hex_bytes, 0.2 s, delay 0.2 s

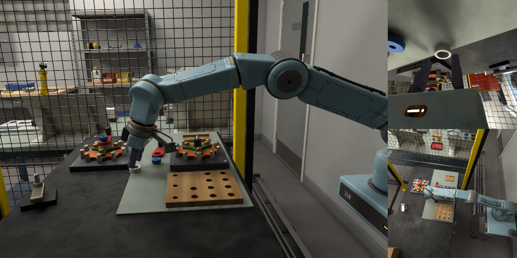R -171 285 700, -31 95 5, -15 0 -99, 42. Base. Camera 318, -1 27 96, 100 3 0

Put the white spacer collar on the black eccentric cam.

80480682880080080069F800800800
